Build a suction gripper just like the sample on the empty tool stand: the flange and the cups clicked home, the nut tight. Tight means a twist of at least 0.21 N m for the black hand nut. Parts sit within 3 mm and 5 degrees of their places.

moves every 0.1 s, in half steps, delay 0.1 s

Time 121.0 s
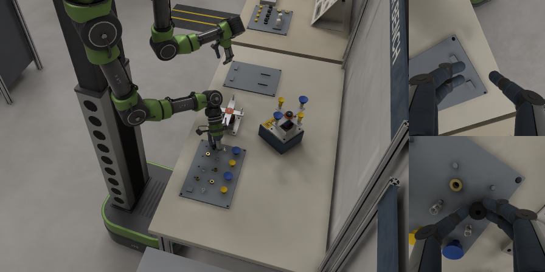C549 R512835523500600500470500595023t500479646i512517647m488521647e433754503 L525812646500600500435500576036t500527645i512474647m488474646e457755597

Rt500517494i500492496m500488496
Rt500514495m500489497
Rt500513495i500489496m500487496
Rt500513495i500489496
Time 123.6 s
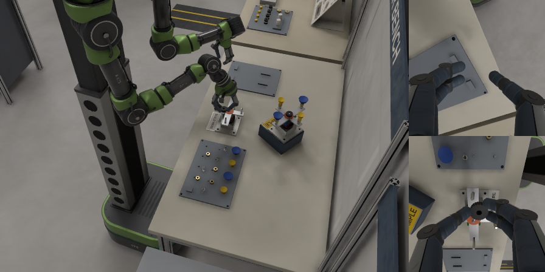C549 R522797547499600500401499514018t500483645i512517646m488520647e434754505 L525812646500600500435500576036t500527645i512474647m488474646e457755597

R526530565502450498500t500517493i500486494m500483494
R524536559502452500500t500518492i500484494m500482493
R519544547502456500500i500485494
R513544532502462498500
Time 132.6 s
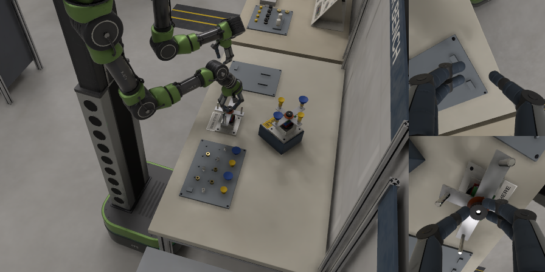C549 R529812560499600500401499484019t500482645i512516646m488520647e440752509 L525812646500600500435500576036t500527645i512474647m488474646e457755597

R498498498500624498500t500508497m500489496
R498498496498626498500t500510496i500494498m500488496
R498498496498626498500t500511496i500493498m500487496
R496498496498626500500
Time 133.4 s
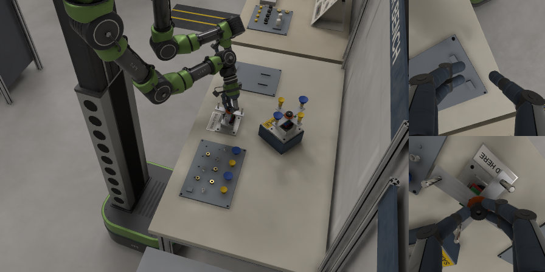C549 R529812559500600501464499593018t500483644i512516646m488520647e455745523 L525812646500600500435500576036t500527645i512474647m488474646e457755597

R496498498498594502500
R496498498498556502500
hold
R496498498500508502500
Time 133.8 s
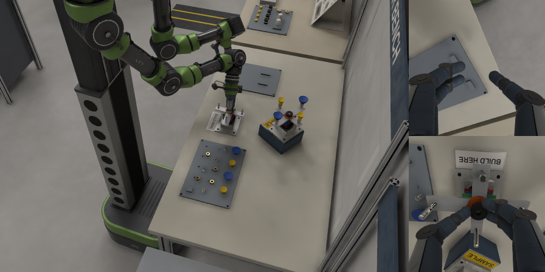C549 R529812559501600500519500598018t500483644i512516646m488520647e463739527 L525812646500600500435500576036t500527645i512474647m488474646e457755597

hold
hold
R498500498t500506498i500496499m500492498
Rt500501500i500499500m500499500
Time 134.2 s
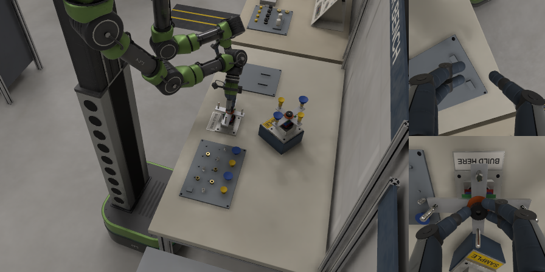C549 R529812559500600500522500598018t500483645i512516646m488520647e463739527 L524812646500600500435500576036t500527645i512474647m488474646e457755597

R498500498500502500500t500499500i500501500m500501500
R498498498500494500500t500498500i500503500m500503500
R498492498500454500500
R500486496500408500500
R500480498500372500500m500499500
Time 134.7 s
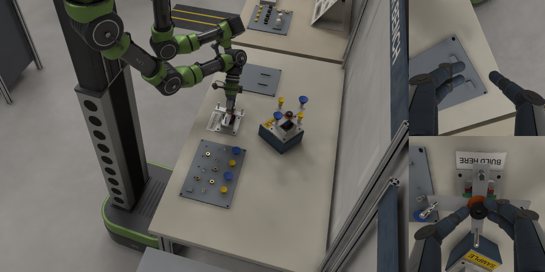C549 R529811559499600501503499600024t500480645i512519646m488523647e461741526 L525812646500600500435500576036t500527645i512474647m488474646e457755597

R500480498500356498500
R500484498500352498500
R500492500500350498500t500499500i500501500
R502500502500350498500
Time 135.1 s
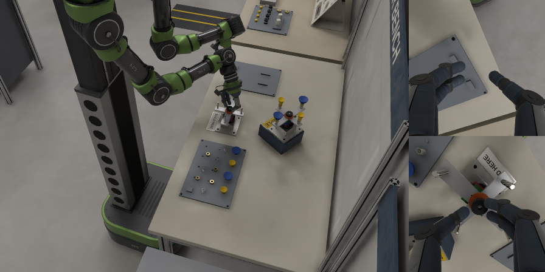C549 R529809559499600501438499578024t500480645i512519646m488522647e452746521 L524812646500600500435500576036t500527645i512474647m488474646e457755597

R502510502500350498500t500498501
R498516502500352498500i500501501
R496518502502360496500t500502501i500498501m500496500
R494514502502396496500t500505500i500496501m500494500
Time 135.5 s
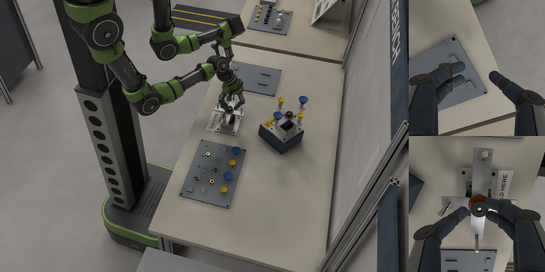C549 R530811560498600499400498507026t500478646i512521646m488522647e443751513 L525812646500600500435500576036t500527645i512474647m488474646e457755597

R496508500504440496500t500506500i500495500m500499500
Rt500501500i500494500
R498502498502498500500t500503499i500497499m500496499
R500500498500534500500t500508497i500494498m500491498
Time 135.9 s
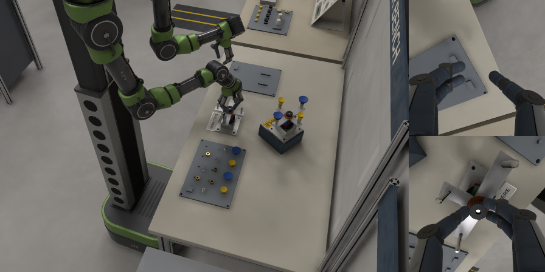C549 R529812560500600500404500472021t500481646i512517648m488520647e440752509 L524812646500600500435500576036t500527645i512474647m488474646e457755597

R500498498500572500500t500511496i500494497m500489497
R500498498500604500500m500490497
R498498498500620500500
R498498496500624498500i500494498
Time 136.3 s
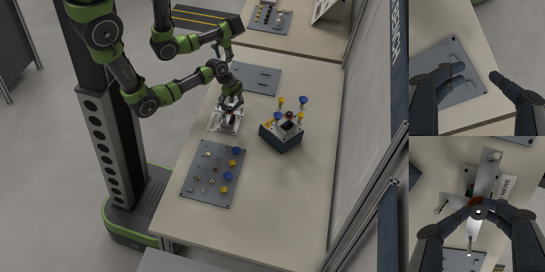C549 R529812560499600500400499509019t500482645i512516647m488519647e441752511 L525812646500600500435500576036t500527645i512474647m488474646e457755597

R498498496500626498500t500511496i500492497m500489496
R498498496498626498500t500512495i500491497m500487496
R496498496498626500500
R494498496498626500500t500512495
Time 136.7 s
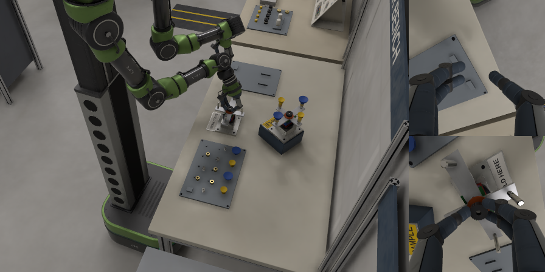C549 R529812559500600501429499571018t500483645i512516646m488519647e448749517 L525812646500600500435500576036t500527645i512474647m488474646e457755597

R494498496498626500500
R496498498498626502500
R496498500498620502500t500509497i500493498m500489497
R496500500498590502500t500504499i500497499m500496499
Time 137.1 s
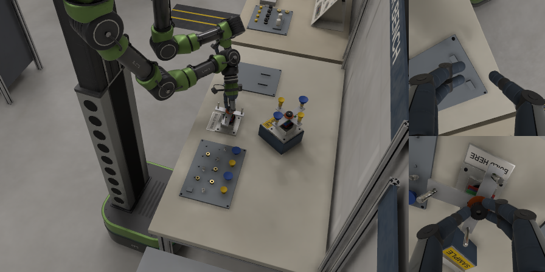C549 R529812559501600501491499600018t500483645i512516646m488520647e457743524 L525812646500600500435500576036t500527645i512474647m488474646e457755597

R496500498498554502500t500499500i500501500m500501500
Rt500498500i500502500m500502500
R496498498502502502500t500497500i500503500m500503500
R498492498502460502500
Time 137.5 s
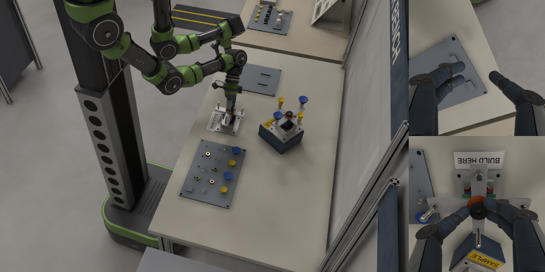C549 R529812559500600500522500597022t500481645i512519647m488521647e463739527 L525812646500600500435500576036t500527645i512474647m488474646e457755597

R500484496502412500500
R500480498500374500500
R498480498500356498500
R500484498498352498500
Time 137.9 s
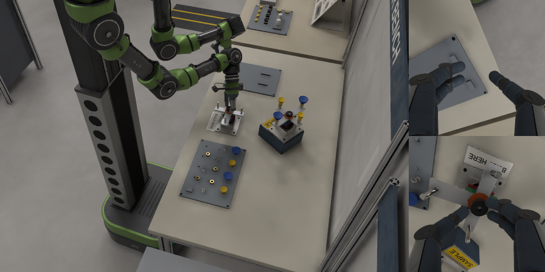C549 R529810559499600501477499597026t500479645i512521647m488523647e458742525 L525812646500600500435500576036t500527645i512474647m488474646e457755597

R500490500498350498500t500499500i500501500m500499500
R502500500500350498500i500501500
R502508502500350498500t500499500m500499499
R500516502502352498500t500499500m500499499
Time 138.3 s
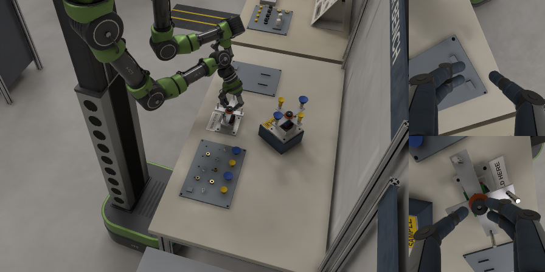C549 R529809559498600500412499548027t500478645i512521647m488523647e447749517 L524812646500600500435500576036t500527645i512474647m488474646e457755597

R496518502502358498500t500502500i500497500m500496499
R494516502502392496500t500505500i500495500m500495500
R496508502502436496500i500495500m500501500
Rt500500501i500495500m500502500
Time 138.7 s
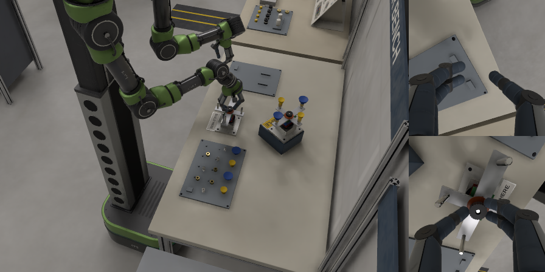C549 R529812560499600499403499478022t500480646i512518647m488520647e441752510 L525812646500600500435500576036t500527645i512474647m488474646e457755597

R498502500502496500500t500502499i500499499m500498499
R498500498502530500500t500507497i500495498m500494498
R500500498502568500500t500509497i500495498m500492499
R500498496500602500500t500508497i500494498m500493498
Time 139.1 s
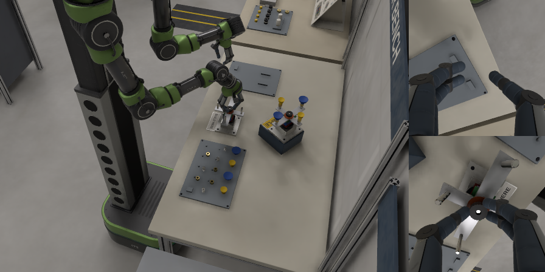C549 R529812560500600500402500479020t500482645i512517646m488520646e440752509 L525812646500600500435500576036t500527645i512474647m488474646e457755597

R500498496500618500500t500508497i500493498m500492498
R498498496500624498500t500509497i500492498m500491498
R498498496498626498500t500510496i500491497m500490497
R498496496498626498500t500511496i500490497m500489497
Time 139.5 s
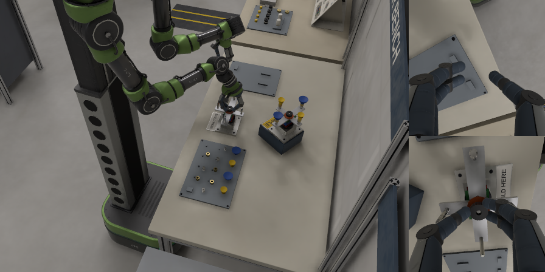C549 R529812560499600501409499540019t500483645i512517646m488520647e444751514 L524812646500600500435500576036t500527645i512474647m488474646e457755597

R496498496498626500500
R496498496498626500500
R494498496498626500500
R494498498498626500500
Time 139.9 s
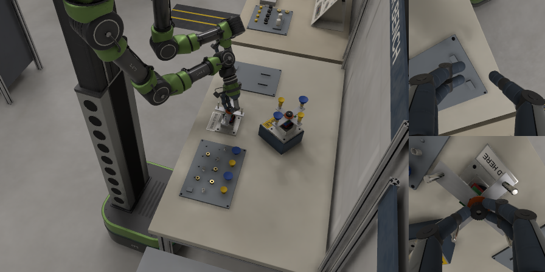C549 R529812559500600501456499590018t500483645i512517646m488520646e452746521 L525812646500600500435500576036t500527645i512474647m488474646e457755597

R494500498498622502500
R496498498498594502500
R496498498498556502500
hold
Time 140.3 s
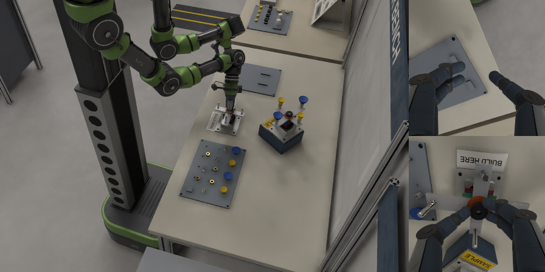C549 R529812559501600500516500599018t500483645i512517646m488519646e462740526 L525812646500600500435500576036t500527645i512474647m488474646e457755597

hold
hold
R498500498
Rt500508497i500494498m500492497
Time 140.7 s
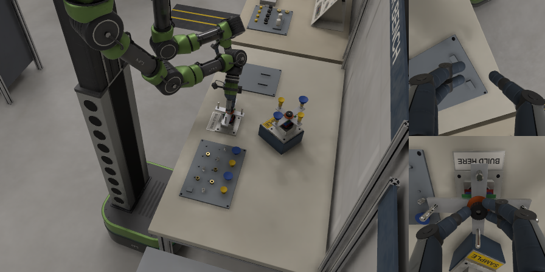C549 R528812559500600500522500598018t500483645i512516646m488519646e463739527 L524812646500600500435500576036t500527645i512474647m488474646e457755597

Rt500507498
Rt500504499i500496499m500495499
R498500498500502500500t500501500i500499500m500499500
Rt500499499i500501500m500501500
Rt500498499i500503500m500503500
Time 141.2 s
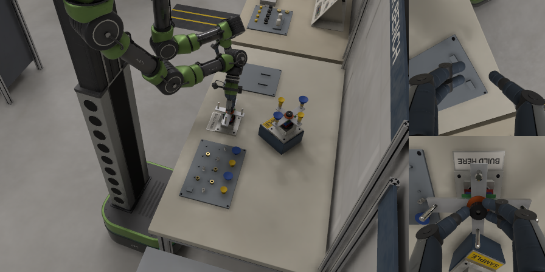C549 R529812559500600500522500598020t500481645i512517646m488520646e464739527 L525812646500600500435500576036t500527645i512474647m488474646e457755597

R498496498500484500500
R498490498502440500500t500499500
R498482498502396500500m500499500
R498478498500364500500m500499500
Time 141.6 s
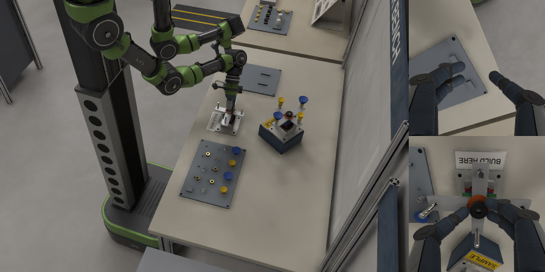C549 R529812559500600500514500599025t500480644i512520647m488522647e462740527 L525812646500600500435500576036t500527645i512474647m488474646e457755597

R500480496498354498500
R502486498498350498500i500500499
R502496500500350498500t500499500i500501500
R502504502500350498500
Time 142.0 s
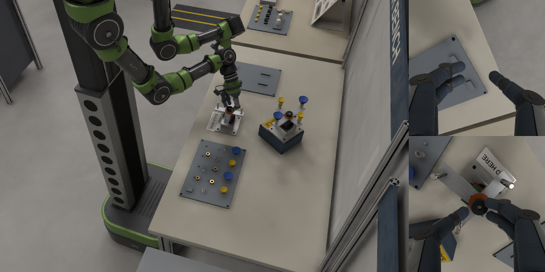C549 R529809559499600500441499581025t500479645i512520646m488521646e451747520 L524812646500600500435500576036t500527645i512474647m488474646e457755597

R502512502500352498500t500498501
R498516502502354498500
R496516502502368496500t500504500i500496500m500495500
R496512502504408496500t500505500m500500501
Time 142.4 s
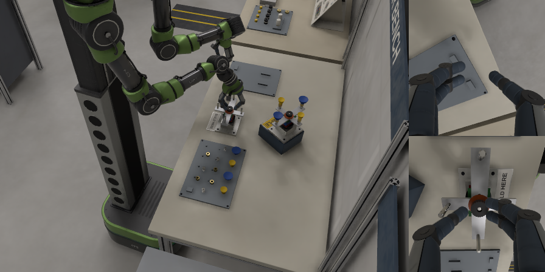C549 R529811560498600499400498501027t500477646i512521646m488521646e441752510 L525812646500600500435500576036t500527645i512474647m488474646e457755597

Rt500505500i500496500m500501500
Rt500499500i500496500
R498500500502508500500t500503499i500498500m500495499
R498500498500546500500t500508497i500495498m500491498
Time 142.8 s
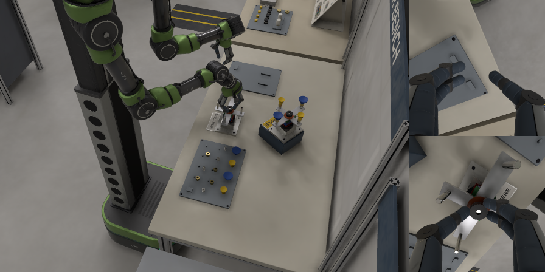C549 R529812560500600500404500472022t500481646i512518647m488522647e440752509 L524812646500600500435500576036t500527645i512474647m488474646e457755597

R500498498500584500500t500510497i500494498m500491498
R500498496500610500500i500494498
R498498496500622498500t500509497i500494498m500492498
R498498496500624498500t500510496i500493497m500490497
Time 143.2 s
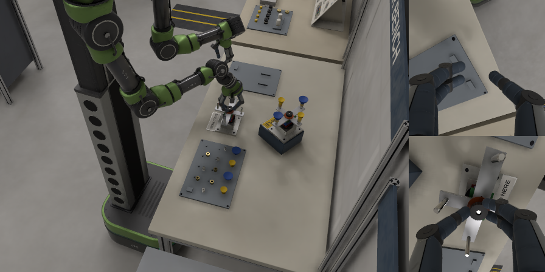C549 R529812560499600500400499506019t500482645i512517646m488520647e442752511 L525812646500600500435500576036t500527645i512474647m488474646e457755597

R496498496498626498500t500511496i500491497m500489497
R496498496498626500500m500488496
R496496496498626500500
R496496496498626500500
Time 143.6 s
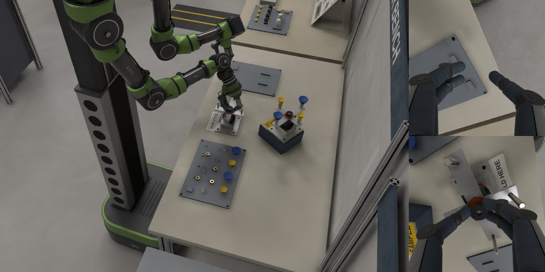C549 R529812559500600501427499568019t500483645i512517646m488520647e448748518 L525812646500600500435500576036t500527645i512474647m488474646e457755597

R496498498498626500500
R496498498498626502500
R494500500498614502500t500507498i500494498m500492498
R496500498498580502500t500502500i500499500m500498500
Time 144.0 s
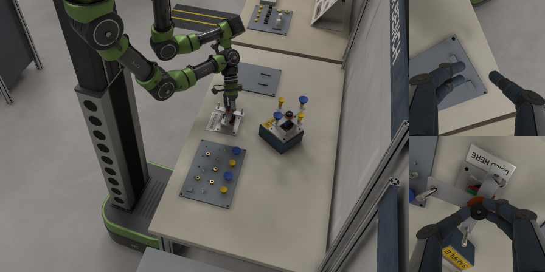C549 R529812559501600501488499599018t500483645i512517646m488520647e458742525 L525812646500600500435500576036t500527645i512474647m488474646e457755597

R496500498t500499500i500501500m500501500
R496500498500516502500t500498500i500503500m500503500
R496498498502492502500
R498490498502446502500
